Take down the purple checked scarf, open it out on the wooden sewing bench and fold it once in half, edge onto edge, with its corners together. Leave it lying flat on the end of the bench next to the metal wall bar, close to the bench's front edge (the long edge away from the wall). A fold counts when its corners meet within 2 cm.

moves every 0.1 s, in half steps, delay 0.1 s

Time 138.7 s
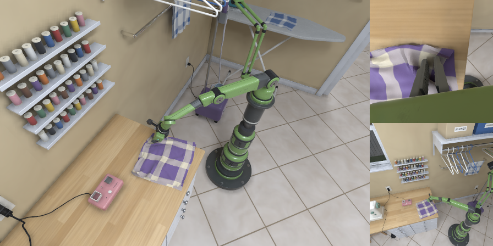C551 R464776438460591506515500599012

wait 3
R498500501500500500494
R498502501500500500494
R500502500500500500494
hold
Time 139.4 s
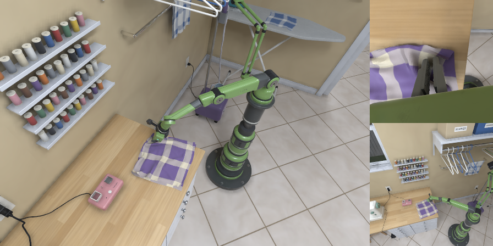C551 R464776438460591506515500599002

R500500500500500500495
hold
hold
hold
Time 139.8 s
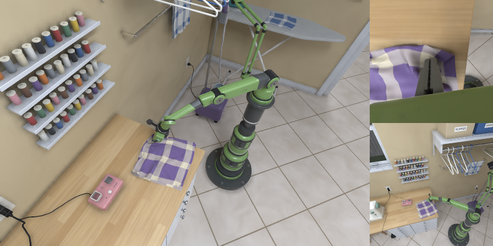C551 R464776438460591506515500599001

hold
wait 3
R495496504501500502500
R489494511500500506500
R482494520501504508500
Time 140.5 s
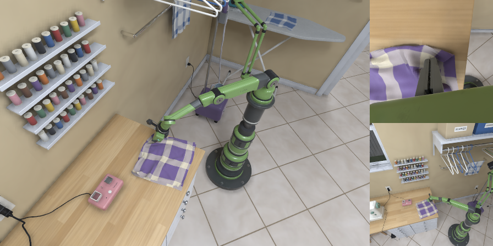C551 R463775439459591506515500599001

R477496529501506508500
R479498528500504506500
R484498524500502504500
R492500512501502502500
